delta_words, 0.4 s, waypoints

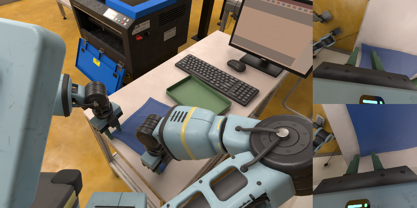R 15 639 270, 14 99 -6, 60 -4 80, 36. L -172 641 409, 13 99 -5, 61 -4 79, 36. Camera 663, 0 75 66, 100 1 0

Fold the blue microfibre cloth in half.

R right 1 down 5 near 1 cw 1 L right 1 down 7 cw 1
